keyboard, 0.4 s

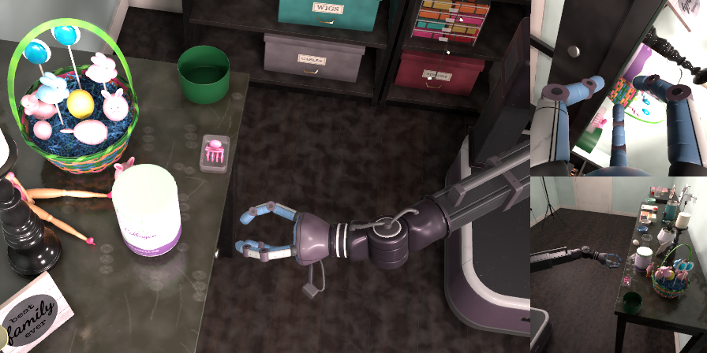R 19 1142 581, -96 23 13, -22 -97 3, 43, tips 0 -30 147, 26 15 147, -26 15 147. Camera 1286, 4 85 53, 100 -4 0

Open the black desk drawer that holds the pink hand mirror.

> f40 x1
